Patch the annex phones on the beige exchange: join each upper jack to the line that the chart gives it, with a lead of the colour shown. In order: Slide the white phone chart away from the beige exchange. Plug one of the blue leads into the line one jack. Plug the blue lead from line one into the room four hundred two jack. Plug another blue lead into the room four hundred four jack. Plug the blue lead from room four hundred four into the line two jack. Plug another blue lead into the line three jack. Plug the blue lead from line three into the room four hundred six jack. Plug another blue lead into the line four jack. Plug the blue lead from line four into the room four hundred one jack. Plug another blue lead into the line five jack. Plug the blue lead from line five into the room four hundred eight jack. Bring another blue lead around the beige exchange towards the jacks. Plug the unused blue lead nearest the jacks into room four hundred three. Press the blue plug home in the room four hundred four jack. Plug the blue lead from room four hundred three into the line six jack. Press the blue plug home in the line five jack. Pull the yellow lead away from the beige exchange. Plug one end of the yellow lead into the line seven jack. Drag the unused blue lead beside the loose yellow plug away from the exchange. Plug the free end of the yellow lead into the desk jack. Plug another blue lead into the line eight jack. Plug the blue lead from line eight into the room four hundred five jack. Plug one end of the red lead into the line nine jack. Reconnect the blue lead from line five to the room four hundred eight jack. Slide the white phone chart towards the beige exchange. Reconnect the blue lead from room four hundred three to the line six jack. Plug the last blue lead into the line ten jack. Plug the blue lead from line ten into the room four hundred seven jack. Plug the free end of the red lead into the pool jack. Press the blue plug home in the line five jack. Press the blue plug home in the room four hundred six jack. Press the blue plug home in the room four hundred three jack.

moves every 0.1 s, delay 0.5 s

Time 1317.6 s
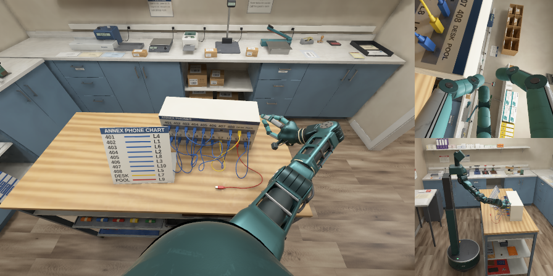C551 R566628381442515580520407532019t500492652i526515653m486508652e556608294 E500550

R499511493496502484500
R499512492496503484500
R498512490495503484500
R497512489495504484500
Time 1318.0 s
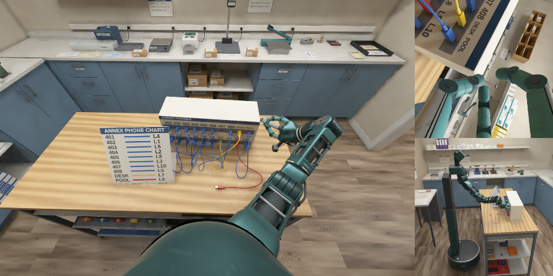C551 R567631380448531580497406534019t500492652i526515653m486508652e553613294 E500550

R496512489496504484500
R494513490496504484500
R491511493495504484500
R490510496495505484500
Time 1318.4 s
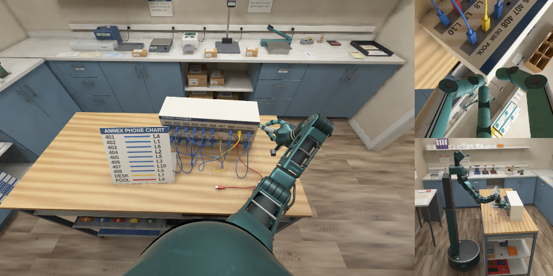C551 R567637376460546579476411540019t500492652i526515653m486508652e547619292 E500550

R488510503496504484500
R486510509497502484500
R482509516498500484500
R480507520498499484500
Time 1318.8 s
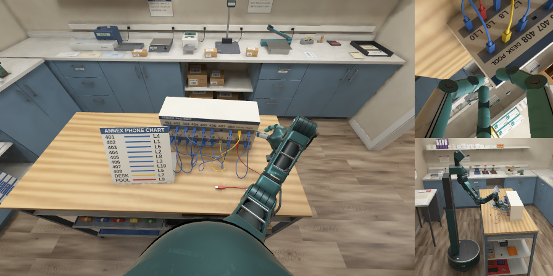C551 R566642372477559578459422547019t500492652i526515653m486508652e539627290 E500550

R482505518499499487500
R487502513499499492500
R494501507500499496500
hold
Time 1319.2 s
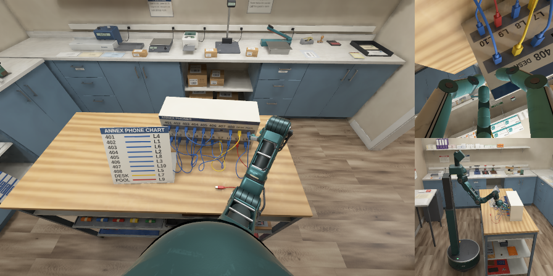C551 R561646373494566575445435553019t500492652i526515653m486508652e530632290 E500550

hold
hold
R501502502
R501504504
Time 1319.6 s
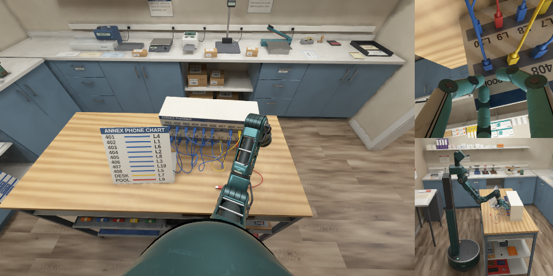C551 R555648380504567574435446553019t500492652i526515653m486508652e522633293 E500550

R502506504
R501508502500500501500
R501510501
R500510501
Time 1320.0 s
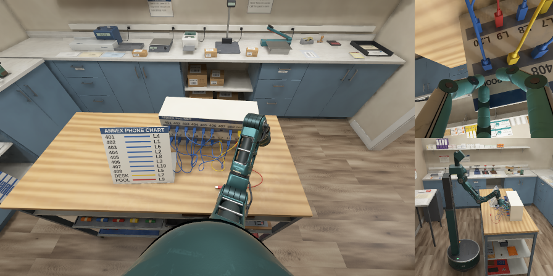C551 R555648380504567574434446552019t500492652i526515653m486508652e521633293 E500550

R500508500
R499505500
R499503500
R498502501
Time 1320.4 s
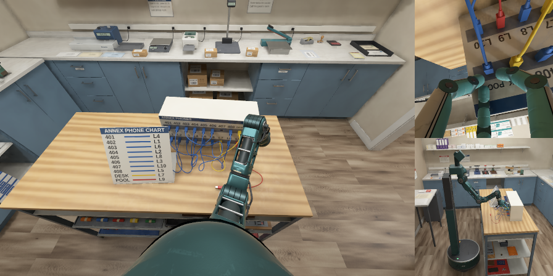C551 R556651382504567574434445552019t500492652i526515653m486508652e521633293 E500550

hold
R499500500
hold
hold
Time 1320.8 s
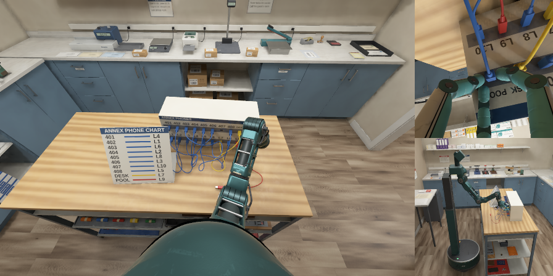C551 R556654382503567574434445552019t500492652i526515653m486508652e521634292 E500550

Ri491495500
Ri489494499
Ri488493499
Ri488493498
Ri487492497
Rt500502499i486492495
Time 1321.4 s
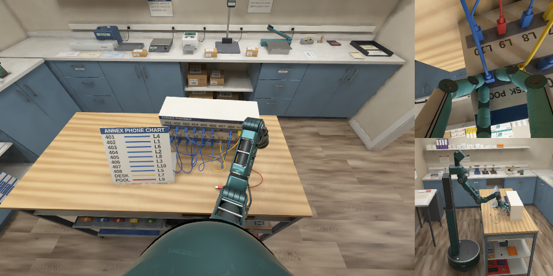C551 R555654382503567574434445552019t500492652i526515653m486508652e521634292 E500550

Rt500504498
Rt500506498
Rt500507497
hold
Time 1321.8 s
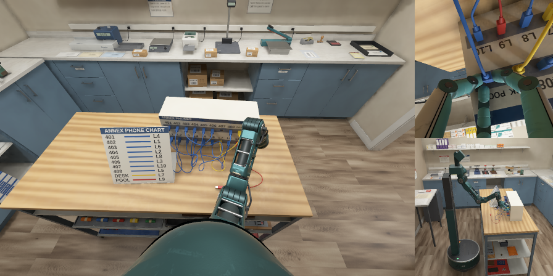C551 R555654382503567574434445552015t500491653i519511654m486508652e521634292 E500550

hold
R500500501
R500500500
R499500498
R499500496
R499500493
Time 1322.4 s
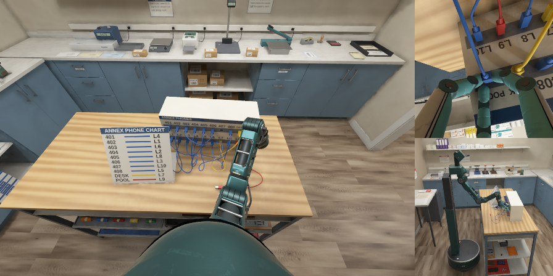C551 R555654382503567574434445552014t500491653i518510655m486508652e521634292 E500550

R500500490
R500499488
R499498490
R498499494
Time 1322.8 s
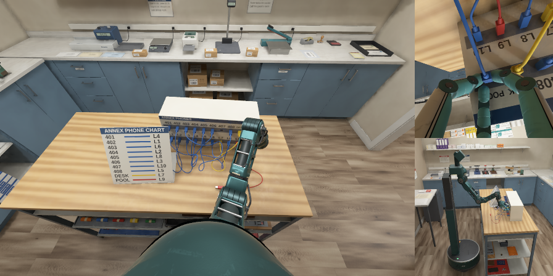C551 R554654381503567574434445552014t500491653i518510655m486508652e521634291 E500550

R499500499
hold
hold
hold
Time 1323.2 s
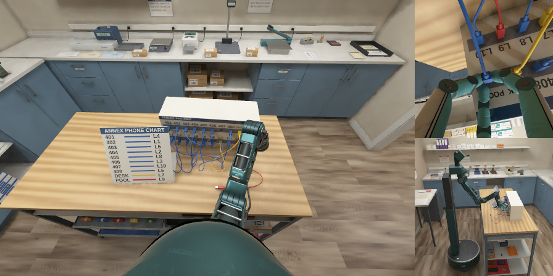C551 R554654378504567574434445552014t500491653i518510655m486508652e520636290 E500550

R500499500
R500494500e500494500
R500486500e500485500
R500479500e500479500
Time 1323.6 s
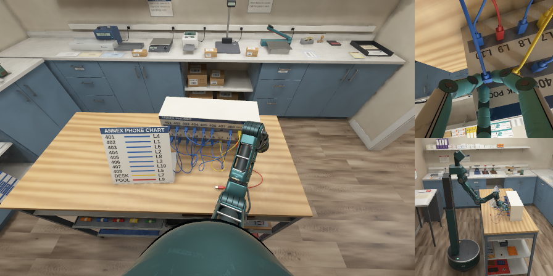C551 R554654377503567574434445552014t500491653i518510655m486508652e520637288 E500550

R500478500e500478500
R500482499e499481499
R500489500
hold
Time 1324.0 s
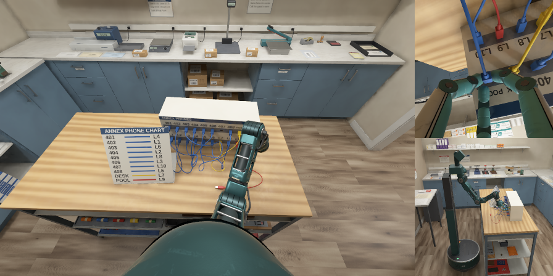C551 R554654377503567574434445552014t500491653i518510655m486508652e520637288 E500550

hold
hold
hold
hold
